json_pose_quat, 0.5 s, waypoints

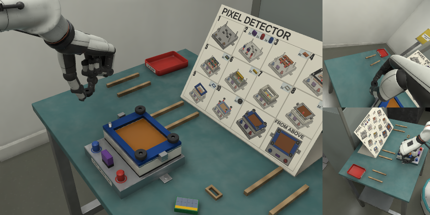R 508 108 134, -1 0 -100, 97 23 -1, 8, tips 22 45 177, 23 84 178, 9 64 89, -15 61 79, -31 60 72. Base. Camera 68 -517 611, 61 52 -59, 64 -77 -2
{"arm": {"position": [0.508, 0.108, 0.134], "rotation": [0.003, -0.621, -0.784, 0.004], "gripper": 0.008, "thumb": [0.022, 0.045, 0.177], "index": [0.023, 0.084, 0.178], "middle": [0.009, 0.064, 0.089], "ring": [-0.015, 0.061, 0.079], "little": [-0.031, 0.060, 0.072]}, "base": [0.000, 0.000, 0.000]}

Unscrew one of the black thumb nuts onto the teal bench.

{"arm": {"position": [0.512, 0.134, 0.106], "rotation": [0.002, -0.748, -0.664, 0.002], "gripper": 0.000, "thumb": [0.023, 0.054, 0.175], "index": [0.024, 0.074, 0.175], "middle": [0.009, 0.064, 0.090], "ring": [-0.014, 0.060, 0.080], "little": [-0.030, 0.060, 0.072]}}
